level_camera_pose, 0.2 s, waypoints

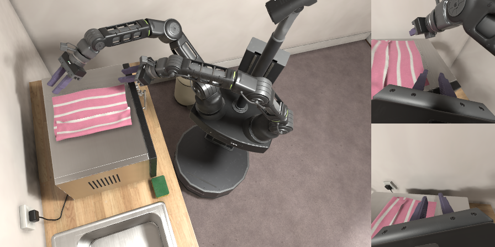R -435 969 628, -66 56 -51, -61 0 79, 34. L -164 968 705, -81 57 18, 22 0 98, 34. Camera 1322, 9 89 45, 99 -10 0
R391742407434556449439500579034 L459742426419557518522500598034

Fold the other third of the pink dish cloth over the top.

hold
